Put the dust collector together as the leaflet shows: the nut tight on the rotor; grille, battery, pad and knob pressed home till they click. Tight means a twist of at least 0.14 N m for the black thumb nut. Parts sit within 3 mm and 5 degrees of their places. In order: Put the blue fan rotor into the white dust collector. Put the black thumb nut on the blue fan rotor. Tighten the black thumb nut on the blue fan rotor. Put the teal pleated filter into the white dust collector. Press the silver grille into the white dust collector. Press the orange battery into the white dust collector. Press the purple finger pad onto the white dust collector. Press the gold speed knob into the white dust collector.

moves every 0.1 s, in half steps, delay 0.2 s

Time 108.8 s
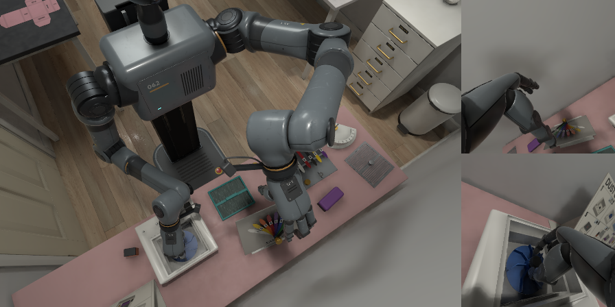C568 R466745268501600500516500401017t516523623i526570625m506544575r487540567e396719349 L533643281500600500445500584096t517513622i529394623m506393625r482393621e565618375

R499500498500446500500
R499500498499448498500
R500500500499450498500
R500498500501454498500
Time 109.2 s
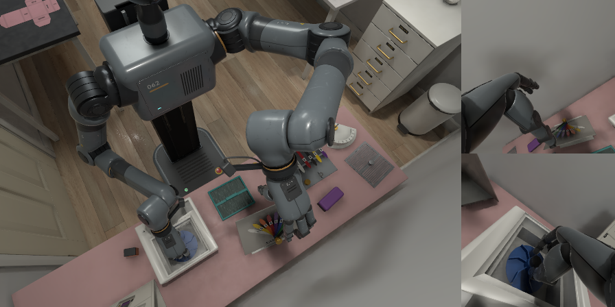C568 R466745268501600500554500416017t516523623i526570625m506544575r487540567e385715345 L533643281500600500445500584096t517513622i529394623m506393625r482393621e565618375

R499498498502456499500
R499498498500456500500
R500500500500456500500
R500500500502456499500
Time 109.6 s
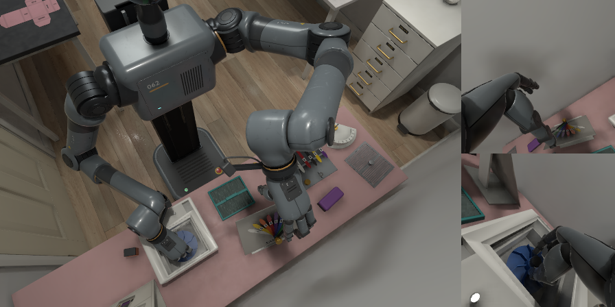C568 R466744268501600501580500439017t516523623i526570625m506544575r487540567e378709337 L533643281500600500445500584096t517513622i529394623m506393625r482393621e565618375

R500500500502454499500
R499500498499454498500
R499498498499454498500
R500500500502452499500
